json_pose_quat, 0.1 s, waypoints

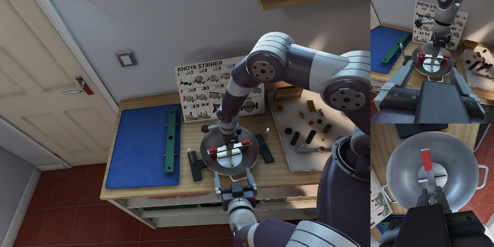R 422 -303 128, 0 0 -100, -44 90 0, 23. L 381 -131 228, 29 -87 -40, -95 -32 0, 94. Base. Camera 338 150 937, 30 -52 -80, -95 -27 -18
{"right": {"position": [0.422, -0.303, 0.128], "rotation": [0.001, -0.227, 0.974, -0.002], "gripper": 0.023}, "left": {"position": [0.381, -0.131, 0.228], "rotation": [0.318, 0.679, -0.489, 0.445], "gripper": 0.094}, "base": [0.000, 0.000, 0.000]}

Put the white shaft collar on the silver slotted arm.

{"right": {"position": [0.422, -0.303, 0.125], "rotation": [-0.001, -0.227, 0.974, -0.002], "gripper": 0.000}, "left": {"position": [0.381, -0.131, 0.229]}}
